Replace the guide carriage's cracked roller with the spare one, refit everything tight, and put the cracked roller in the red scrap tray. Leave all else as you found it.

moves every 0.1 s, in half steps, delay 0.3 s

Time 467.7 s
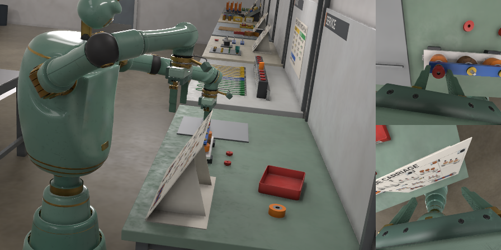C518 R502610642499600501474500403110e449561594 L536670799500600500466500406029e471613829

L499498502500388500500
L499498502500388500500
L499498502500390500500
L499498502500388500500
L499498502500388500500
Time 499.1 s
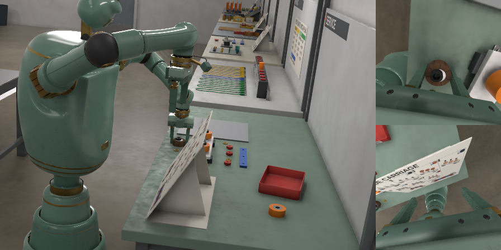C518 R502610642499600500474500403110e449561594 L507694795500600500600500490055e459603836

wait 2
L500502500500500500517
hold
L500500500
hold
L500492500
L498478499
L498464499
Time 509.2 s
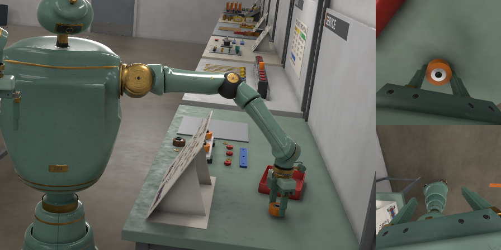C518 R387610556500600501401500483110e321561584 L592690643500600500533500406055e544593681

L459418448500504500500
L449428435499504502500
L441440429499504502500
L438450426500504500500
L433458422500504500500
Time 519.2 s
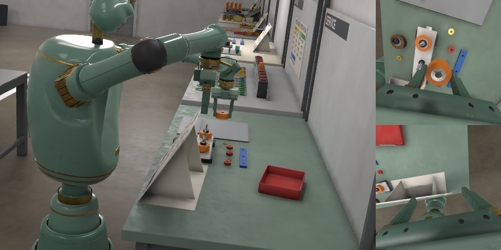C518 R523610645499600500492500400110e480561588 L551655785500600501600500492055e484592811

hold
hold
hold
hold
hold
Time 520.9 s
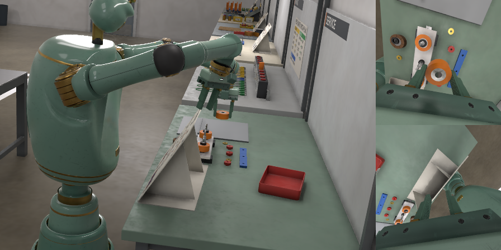C518 R523616668471596505420479444036e494567610 L551656786500600501600500492055e484592811

R500512552480556522500
R502512551477554523500
R502512546478550521500
R501506529486532512500
hold
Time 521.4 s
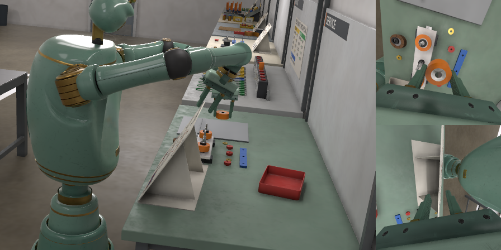C518 R524620683454589507411454498036e499573628 L551656786500600501600500492055e484592811

hold
hold
hold
R486520503
R474542504
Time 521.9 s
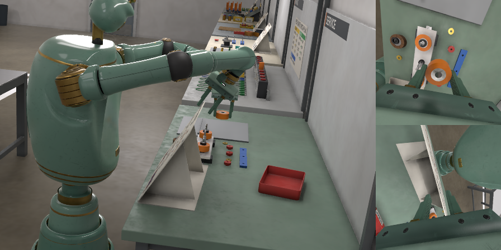C518 R524621687451586509415450513036e499575633 L551656785500600501600500492055e484592811

R470548505
R469546506
R470546509
R473544506500500500464
R484528502
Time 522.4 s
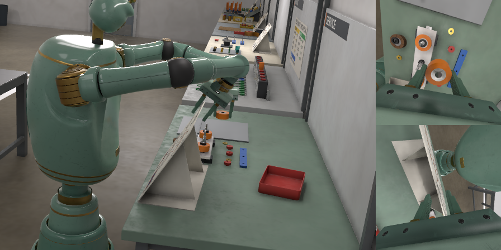C518 R518631689451587508414450513036e501581627 L551656785500600501600500492055e484592811

hold
hold
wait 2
R500498500
R501494498
R501494494
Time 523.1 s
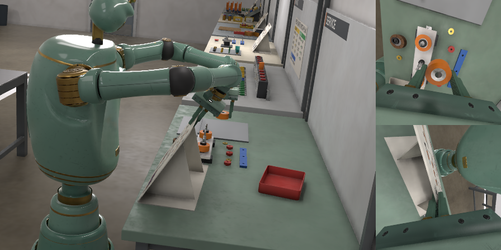C518 R515637689451587508414450513003e501584625 L551656786500600501600500492055e484592811

R500494489
R501494487
R502494486
R503496477
R506498466501498503500
R506496459
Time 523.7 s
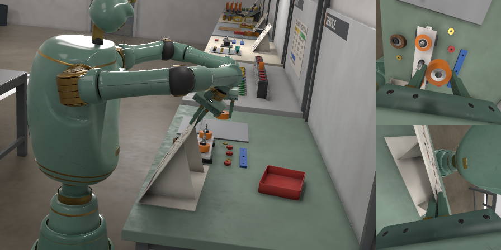C518 R515636687451587508414450513003e501584623 L551656786500600501600500492055e484592811

R508496460
R508496462500498500500
R506498461
R506498461
R506498459
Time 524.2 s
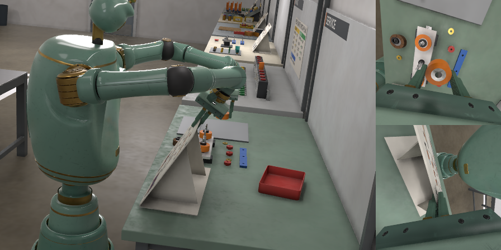C518 R518636678450586508414450512003e500583617 L551656786500600501600500492055e484592811

R506498459
R508498460500498500500
R508498462
R507498464
R503498473
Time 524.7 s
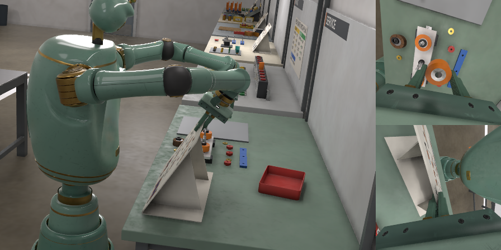C518 R520636667451587508414450511003e498581610 L551656786500600501600500492055e484592811

R501498483499500502500
R500498489499498502500
R501498492
R500502496
R499504497
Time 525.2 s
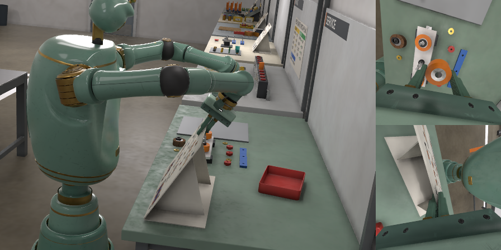C518 R521636660450586507414450511003e497581607 L551656785500600501600500492055e484592811

hold
R498502499
hold
hold
R500498500
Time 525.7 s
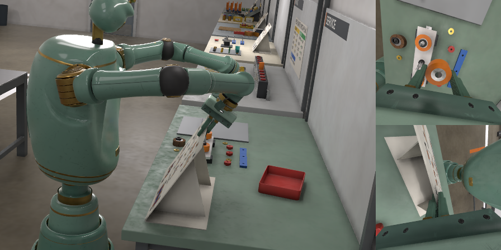C518 R522637659451587507414450510003e497581606 L551656786500600501600500492055e484592811

hold
R498498499500500500500
hold
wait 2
R498500499500500500533
R497500501
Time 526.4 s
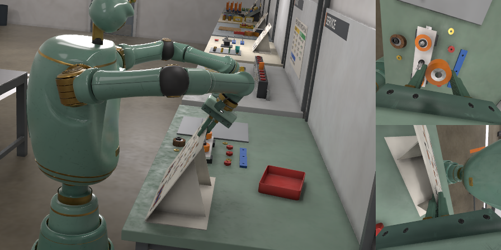C518 R522637659451587507414450510003e497581606 L551656786500600501600500492055e484592811

R496502500499500502500
hold
R500498500
R509480499
R518462499
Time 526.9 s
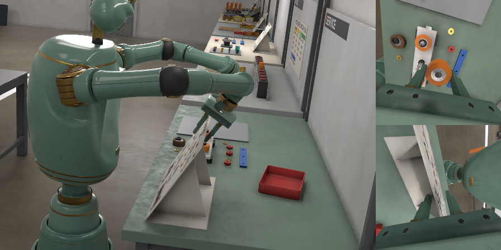C518 R522637659450586506414450510036e497581606 L551656786500600501600500492055e484592811

R522456499
R524456495
R525456493
R521454492501500498500
R500456478499500493500
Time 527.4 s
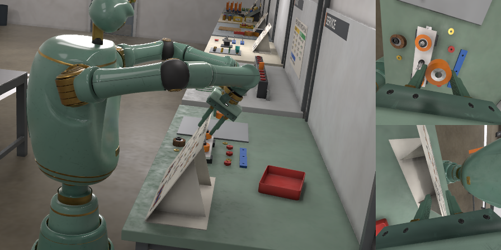C518 R527628658450586506414450510036e497576611 L551656786500600501600500492055e484592811

R477456462497500486500
R461456453499500482500
R458456456499500482500
R460456457497500481500
R462456456497500481500
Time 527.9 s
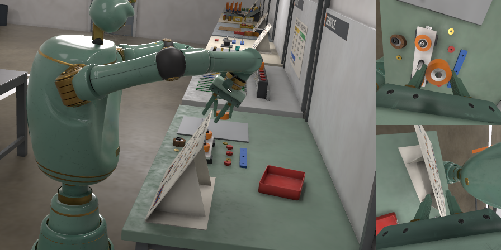C518 R525617651458591506410458510036e492567603 L551656786500600500600500492055e484592811

R458466450496500479500
R456478444497500477500
R456482444496500474500
R455480446497500472500
R457480449497500472500
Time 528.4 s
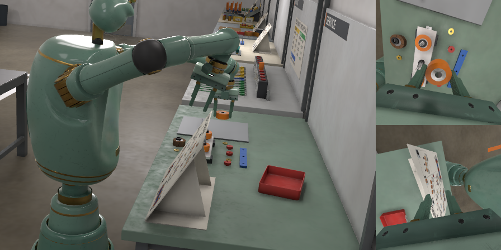C518 R514607638477597504403477511036e477562585 L551656786500600500600500492055e484592811

R458480450496500474500
R473488467498500484500
hold
hold
hold
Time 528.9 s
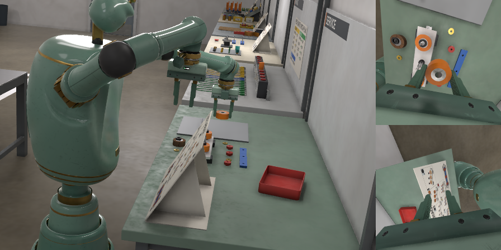C518 R504603625501600501401501512036e460563569 L551655785500600501600500492055e484592811

R498498499 L483502493
R496498498 L464508482
L441516470498502499500
L429522463
L437532469499502502500
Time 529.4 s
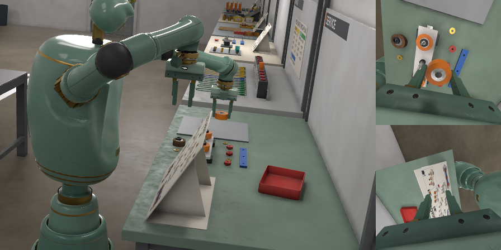C518 R504603625500600501401500512036e460563569 L547657784501600501600499492055e482592812

L458542480
L479548489
L493546497
L498538499
L498528499
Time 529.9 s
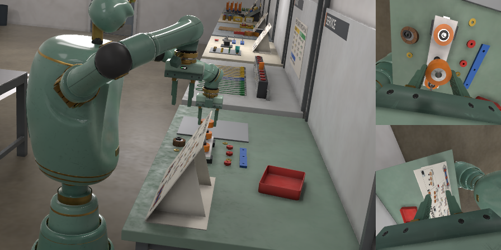C518 R504603625500600501401500512036e460563569 L534667777500600500600500490055e476596817

L498514499
hold
L500498500
hold
hold
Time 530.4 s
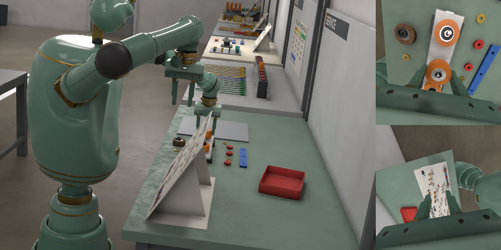C518 R504603625500600501401500512036e460563569 L534674777500600500600500490055e477598816

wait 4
L497496501
hold
hold
hold
L499500497
L498500495
L498504495
L499508497
L498508499
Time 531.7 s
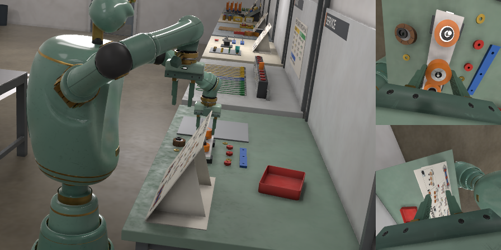C518 R504603625500600501401500512036e460563569 L534674777500600500600500490055e477598816

L498508499
L498510499
L498510499
L498510499
L497508501
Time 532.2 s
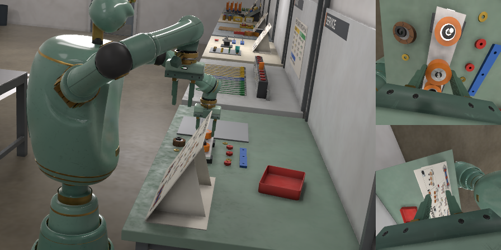C518 R504603625500600501401500512036e460563569 L534676776500600500600500490055e477599816

L497508501
L498510499
L498510499
L498510499
L498510499
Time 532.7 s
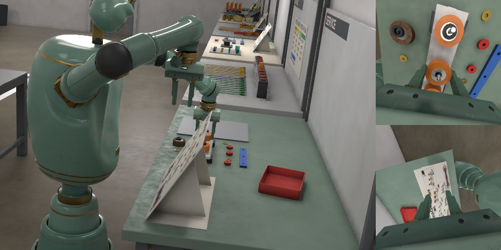C518 R504603625500600501401500512036e460563569 L534679776500600500600500490055e478600815

L498510499
L500508500
L501508498
hold
hold
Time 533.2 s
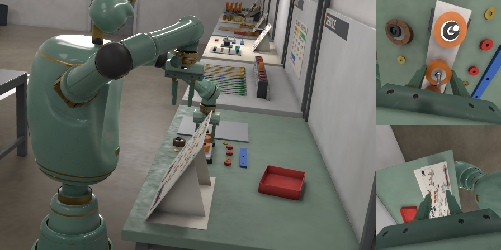C518 R504603625500600501401500512036e460563569 L534682776500600500600500490055e478602815

hold
L500502500500500500514
L500502500500500500513
hold
hold
L498496499
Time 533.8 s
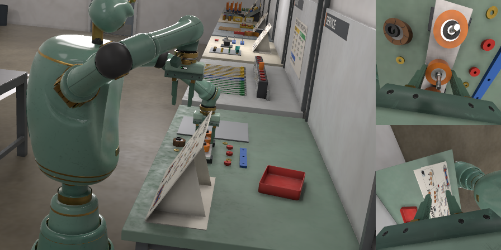C518 R504603625500600501401500512036e460563569 L534683776500600500600500490068e479602815

L498482499e497486503
L498466499
L498450499
L497442501
L497440501
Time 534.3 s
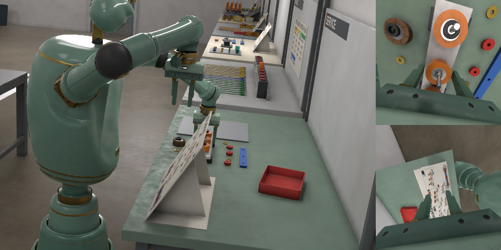C518 R504603625500600501401500512036e460563569 L534681776500600500600500490068e478600815

L492440503500500500474
L474442515
L452452532500498500500
L429482548500496500500
L419516557499494502500
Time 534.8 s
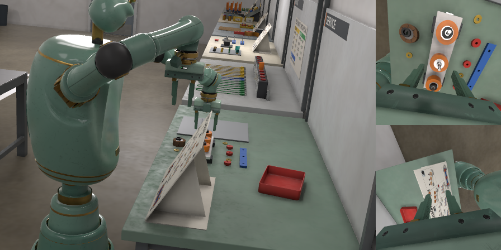C518 R504603625500600501401500512036e460563569 L532665777501600500600499490047e473595819

L422546556499494502500
L434566548500494500500
L450574535502494501500
L465572522
L482554512500496500500
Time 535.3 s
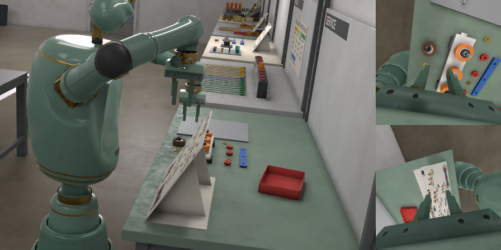C518 R504603625500600501401500512036e460563569 L513668790501600500600499495042e451599827

L493532506500496500500
L499514502
hold
hold
hold
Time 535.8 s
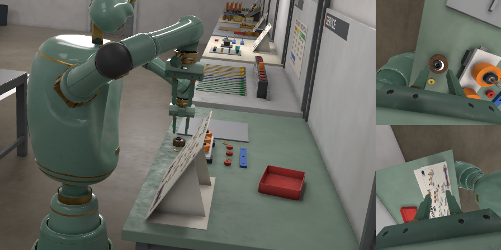C518 R504603625500600501401500512036e460563569 L507682794500600500600500499042e449600827

hold
L495512502
L491526505
L494528504
L497522501
L498512499
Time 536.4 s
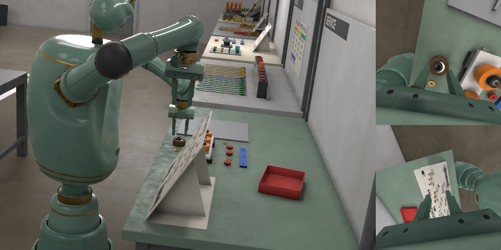C518 R504603625500600501401500512036e460563569 L506685795501600500600499498042e449601827

hold
hold
hold
L499500502500500500472
hold
hold
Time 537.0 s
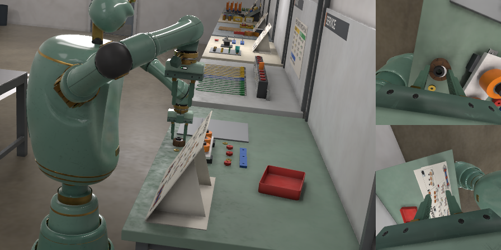C518 R504603625500600501401500512036e460563569 L506689795501600500600499498042e450601827

hold
L500494500
L501484498
L506464496
L513438490500498500500
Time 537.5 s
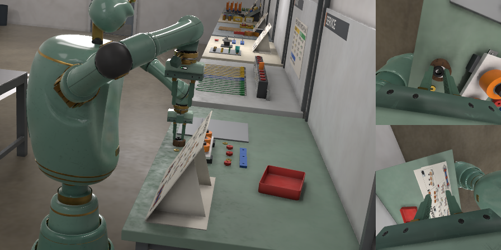C518 R504603625500600501401500512036e460563569 L506688795501600500600499498025e449601827

L528424481500496500500
L544426473499494502500
L560434462499494502500
L571446452500494500500e577478478
L574460449500494500500e588474468
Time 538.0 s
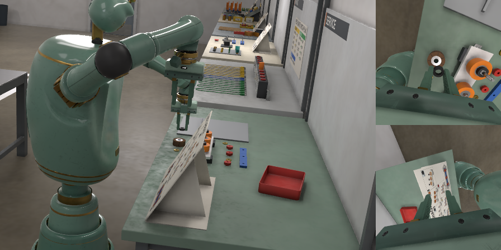C518 R504603625501600501401500512036e460563569 L512673791501600500600499501025e452599827

L573474451500494500500
L561494459
L543510470499496497500
L523526486
L508540497
